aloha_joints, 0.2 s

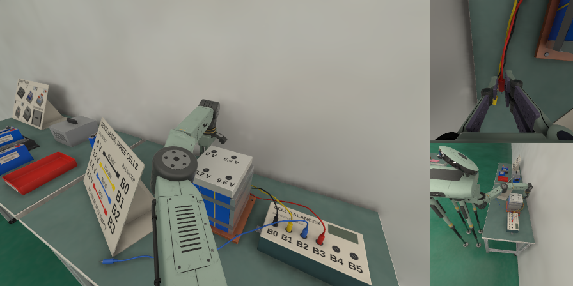R joints -46 101 102 42 79 88 96, 864 317 67, 4 10 -99, -100 4 -4, 12. Torso joints 617. Base. Head 21 32. Camera 240 32 569, 79 31 -52, 36 -93 0
[-0.801, 1.766, 1.773, 0.739, 1.387, 1.531, 1.683, 0.10, 0.617, 0.000, 0.000, 0.000, 0.369, 0.551]

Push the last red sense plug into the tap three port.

[-0.793, 1.770, 1.705, 0.654, 1.325, 1.523, 1.663, 0.00, 0.617, 0.000, 0.000, 0.000, 0.369, 0.551]
